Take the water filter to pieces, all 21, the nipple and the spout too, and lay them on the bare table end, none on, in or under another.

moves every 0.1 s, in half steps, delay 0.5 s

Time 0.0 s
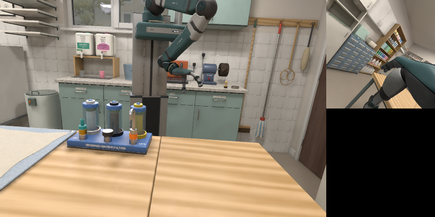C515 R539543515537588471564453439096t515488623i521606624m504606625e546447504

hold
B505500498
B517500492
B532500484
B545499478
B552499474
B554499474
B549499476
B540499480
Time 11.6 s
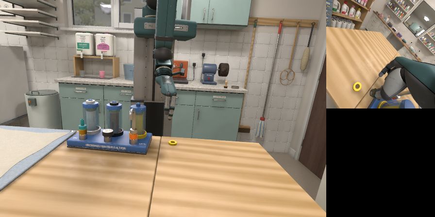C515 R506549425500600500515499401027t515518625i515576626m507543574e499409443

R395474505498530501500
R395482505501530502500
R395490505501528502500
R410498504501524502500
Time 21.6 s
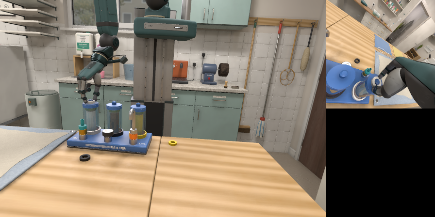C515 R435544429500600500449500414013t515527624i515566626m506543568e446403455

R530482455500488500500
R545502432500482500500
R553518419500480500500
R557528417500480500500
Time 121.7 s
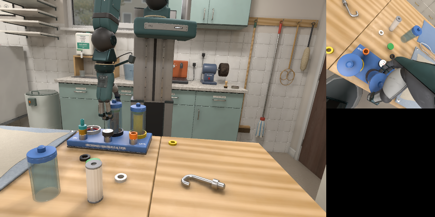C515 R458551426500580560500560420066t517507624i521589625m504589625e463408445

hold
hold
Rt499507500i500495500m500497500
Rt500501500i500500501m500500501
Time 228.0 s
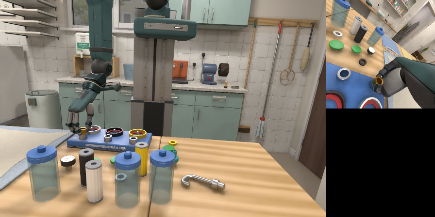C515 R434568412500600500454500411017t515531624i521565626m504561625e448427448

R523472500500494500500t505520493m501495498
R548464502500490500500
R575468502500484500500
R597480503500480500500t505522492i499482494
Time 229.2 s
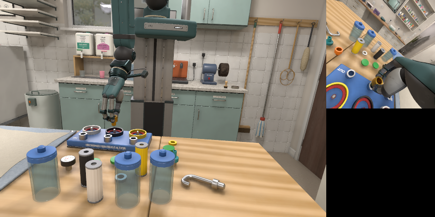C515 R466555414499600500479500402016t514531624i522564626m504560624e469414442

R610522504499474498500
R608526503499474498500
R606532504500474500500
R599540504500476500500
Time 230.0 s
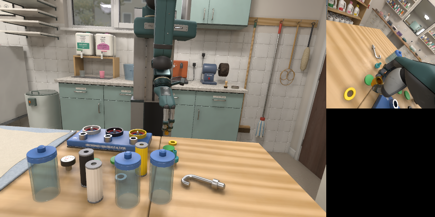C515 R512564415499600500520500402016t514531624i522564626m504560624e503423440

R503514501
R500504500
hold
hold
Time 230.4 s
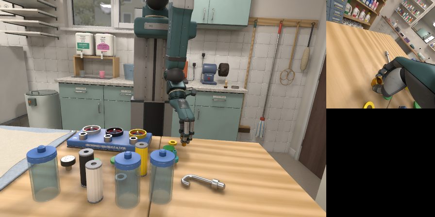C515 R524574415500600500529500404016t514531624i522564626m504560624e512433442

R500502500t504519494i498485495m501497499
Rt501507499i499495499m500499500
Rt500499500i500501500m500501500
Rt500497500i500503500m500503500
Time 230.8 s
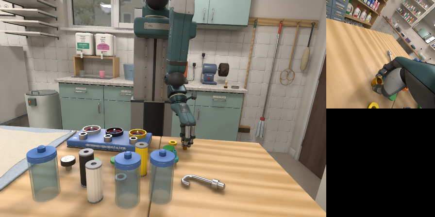C515 R524576415500600500529500404016t514530624i522563626m504560624e512435442

R500498500t500496500i500505500m500505500
R500492500t501484499i500517499m500515500
R500476500t501474500i500525499m500527501
R498460501t501471500i499531499m500533501
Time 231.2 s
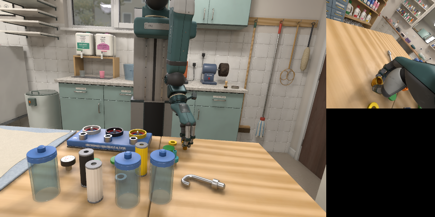C515 R524576415500600500529500404019t514529625i522564626m504561625e512435442

R488450502500502500500t501477499i499525498m500528500
R473448508500506500500t500484498m500517499
R446454520502512499500
R421466529504518500500i500501500
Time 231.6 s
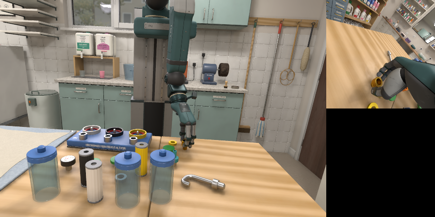C515 R524573415500600500529500404050t515514625i522581626m504577625e512432442

R407476532504522500500
R402484534504524500500
R402490534503526501500
R402494534503528501500
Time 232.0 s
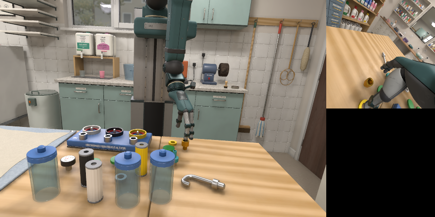C515 R518562418500600500525500403096t515488623i521606624m504605625e508422441

R400498535504528500500
R398500536503530501500
R398504536503532501500
R398506536504532500500
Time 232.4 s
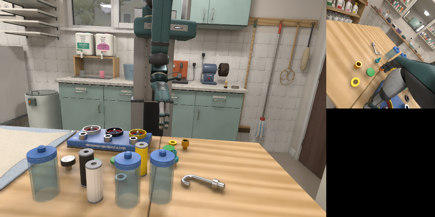C515 R498558425500600503506503400096t515487623i521606624m504606625e493418440

R399508537504532500500
R398510536503532501500
R402514534503532501500
R410520533502530499500
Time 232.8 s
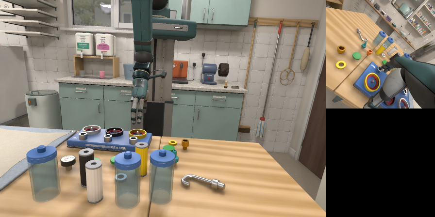C515 R477558433501600505483505401096t515487623i521606624m504606625e474418440

R431522526502522499500
R455520517503514501500
R476514511
hold
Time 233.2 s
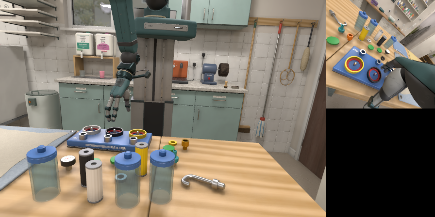C515 R456561440503600506460507409096t515487623i521606624m504606625e454420446

hold
hold
Rm501508498
Rm501509498
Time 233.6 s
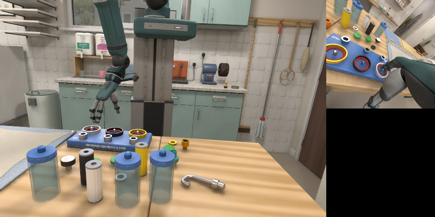C515 R446565444505600507450509414096t515487623i521606624m504606625e445424450

Rm500509498
Rm500506498
Rm500505499
hold
Rm500503500
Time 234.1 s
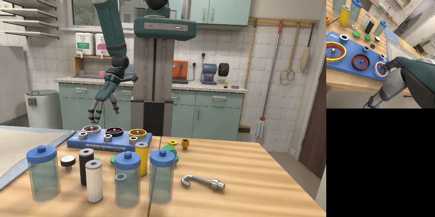C515 R445565445504600507450509414096t515487623i521606624m504612624e444424450

Rm500503500
Rm500503500
hold
hold
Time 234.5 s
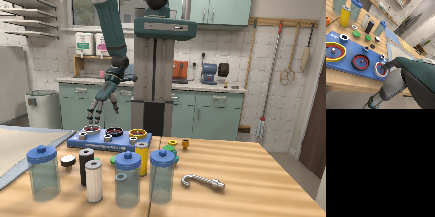C515 R445565445504600507450509414096t515487623i521606624m504621622e444424450

R498512494
R495522491
R496524495
R499522498
R500520500
R500516500
R502512499m501499500
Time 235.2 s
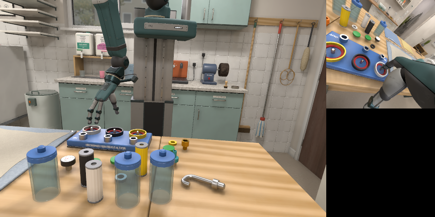C515 R445567444504600507450509414096t515487623i521606624m504623622e444426450

R503510501
R503508503
R504504505500500500500m502498500
R504504505m502497501
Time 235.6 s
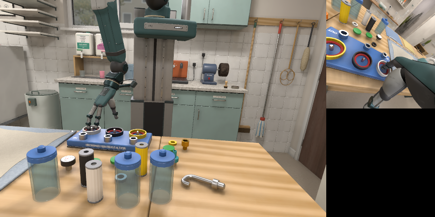C515 R444571443504600507450509414096t515487623i521606624m504624622e444431450

Rm502495502
R503502503m502496502
Rm502497502
Rm501498502
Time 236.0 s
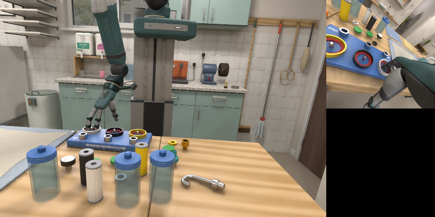C515 R445573443504600507450508414096t515487623i521607624m504625621e444432450

R503502503
Rm501505498
Rm501507496
hold
Rm500506496
hold
Rm499504498
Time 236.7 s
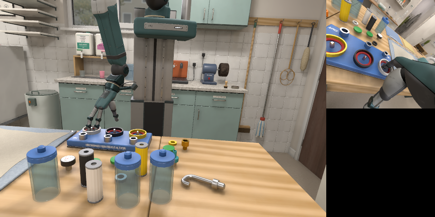C515 R445573444504600506449507414096t515487623i522608624m504627621e444433450

Rm498504498
Rm497504498
Rm496504497
Rm495505496
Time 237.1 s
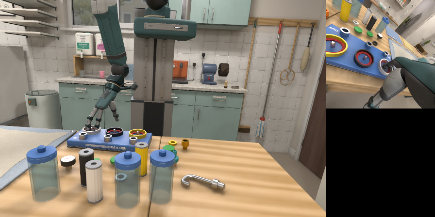C515 R445573444504600507450508414096t515487623i521609623m505633617e444433450

Rm496506496
hold
Ri501497501m499505496
Rm500505497
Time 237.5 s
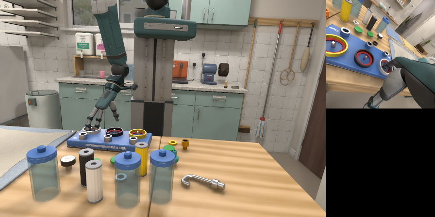C515 R445573444504600507450508414096t515487623i521609623m504634617e444433450

Rm501505497
R500498500m501503498
Rm501504497
R500496500m501505497
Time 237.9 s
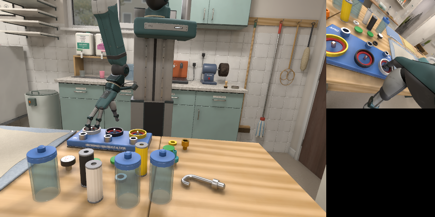C515 R445573444504600507450508414096t515487623i520610622m503635616e444433450

R500492500m499504497
R500486500m498504498
R500482500m496504497
R500482500m496503498
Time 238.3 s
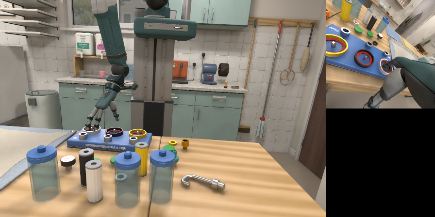C515 R445573444504600507450508414096t515487623i521610622m505635616e444432450

R500482500m496504497
R500482500
hold
Ri501497501
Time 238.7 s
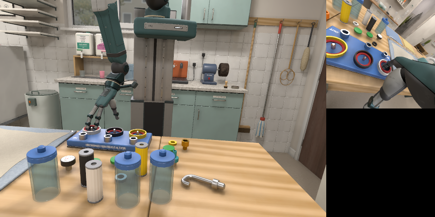C515 R445570444504600507450508414096t515487623i521610622m505636616e444429450

Rm498504497
Rm499504497
R502496499m500503498
R509482497500498500500i500498501
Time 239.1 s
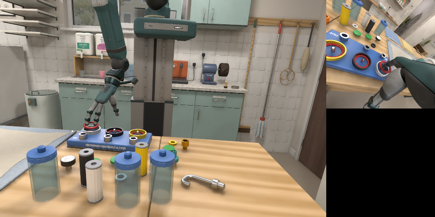C515 R445567444504600507450508414096t515487623i520610622m504635616e444426450

R523470492500492500500m500502499
R549468484500484500500
R576470474500476500500m499501499
R591478469500470500500
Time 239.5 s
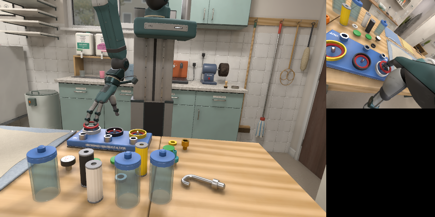C515 R445567444504600507450508414096t515487623i520610622m504636616e444426450

R596486467500468500500m498502499
R598492466500468500500m498501500
R600496465499468498500
R600500465499470498500m498502499
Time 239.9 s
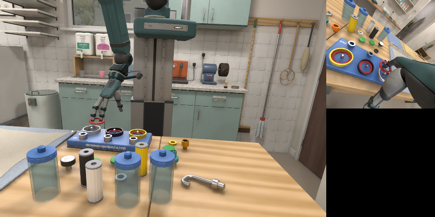C515 R455560441503600507460508409096t515487623i520610622m505636616e453419446

R601504467500470500500m499504497
R601508467500470500500m500503498
R601510467499472498500m500503498
R601512467499474498500m500504497
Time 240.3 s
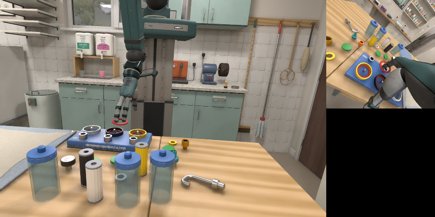C515 R475558434501600508484508402096t515487623i520610622m504635617e473417441

R599516468500474500500
R597522468500476500500
R593528470499478498500m499503498
R585538475499482498500m498502499
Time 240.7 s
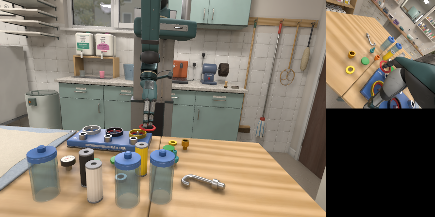C515 R496559426499600508506508401096t515487623i520610622m505636616e492417440

R571546478499486498500m497502499
R542554487499492498500
R516554496
R504542500
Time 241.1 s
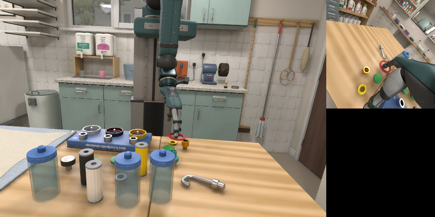C515 R517564419498600508524509403096t515487623i520611622m505637615e507421441

R501528502498498501500m499503498
R500514500m500502498
R500504500500500500500
hold
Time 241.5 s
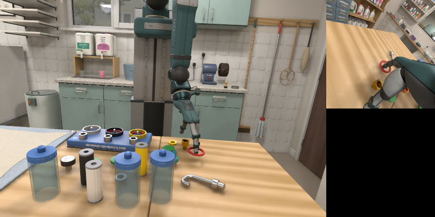C515 R527576416498600508531509405096t515487623i520611622m504636616e514433442

hold
R500498500m500502499
Ri500499500m500501500
R500496500t500499500i500501500m499500500
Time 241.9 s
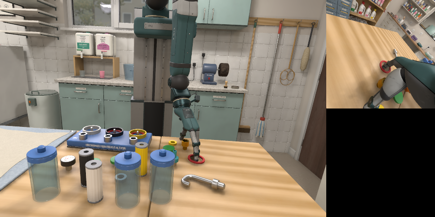C515 R527580416497600508532508405096t515487623i520611622m504636616e514437443

Rt500497499i500503499m499500500
R498496501
R498492501m500495502
R500478500t500501500i501497502m500484507
R498464501t500502501i501495503m500480508
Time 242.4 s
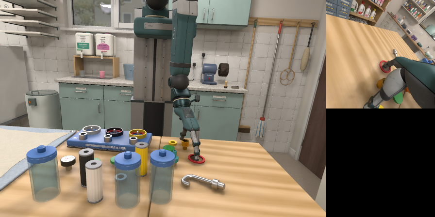C515 R527579416497600508531508405096t515487623i520611622m505636616e514436442

R487452505500502500500i501495502m500481506
R473446512500506500500i501496502m500487503
R449450523500512500500t500501500m500492501
R427462533500516500500
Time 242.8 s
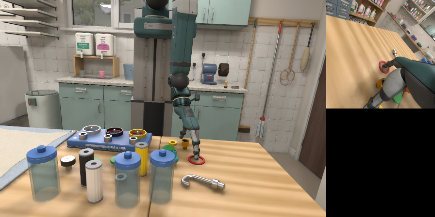C515 R527578416497600508531508405096t515485622i520613621m504632617e514434442

R416472538500520500500m500498500
R412480539502522499500
R410486540503524501500
R408490540501524502500
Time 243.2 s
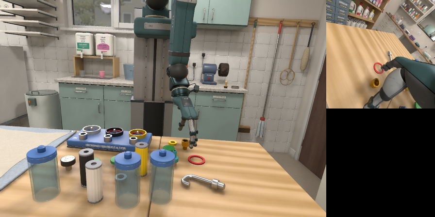C515 R523567418498600507528508404096t515487623i521606624m504610625e510423442

R408494540500526500500
R406498541500528500500
R406502541501528502500
R408506540501530502500
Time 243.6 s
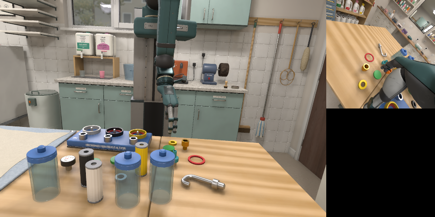C515 R505561426500600508513508401096t515488623i521606624m504607625e497418440

R410510540500530500500
R418514537501528502500
R438518527501520502500
R461520516500514500500
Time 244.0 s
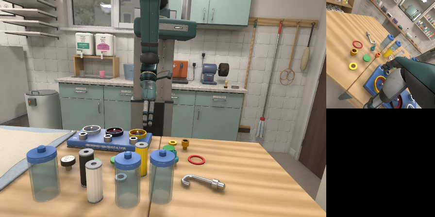C515 R485560435501600508493508401096t515488623i521606624m504607625e479420440

R480514510
hold
hold
hold
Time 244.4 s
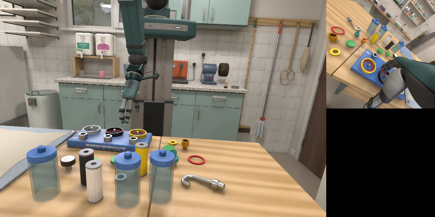C515 R468562443503600508472508404096t515488623i521606624m504607625e462424442

hold
R500500500500500500500m500509498
hold
Rm500508498
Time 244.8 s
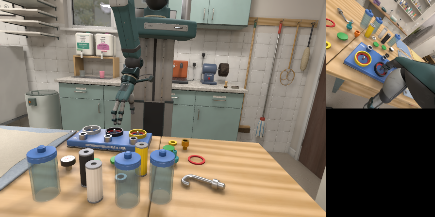C515 R464565445503600508467508406096t515488623i521606624m504607625e460426443

Rm500505498
Rm500504499
hold
Rm500502500
Rm500502500
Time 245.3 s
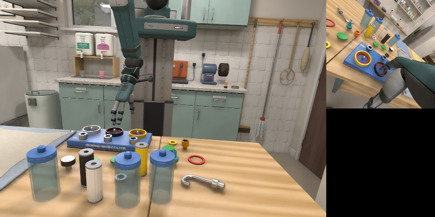C515 R464565445503600508467508406096t515488623i521606624m504615623e460426443

Rm500502500
Rm500502500
Rm500502500
hold
R499500498
R498504494
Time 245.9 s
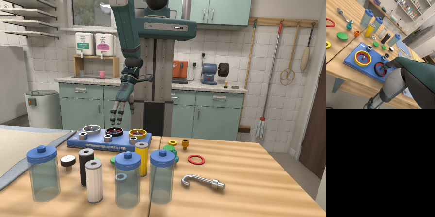C515 R464565445503600508467508406096t515488623i521606624m504623622e460426443

R497510492
R497514492502498499500
R498516494
R499518498500500500500
R500520500
R500518500
R501516502
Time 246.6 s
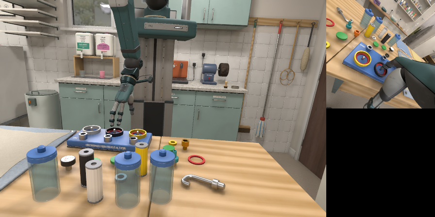C515 R464566444503600508468508406096t515488623i521606624m504624622e460427443

R501512502m500499500
R503510501m501498500
R503508503m501497500
R501504504i500499500m502497501
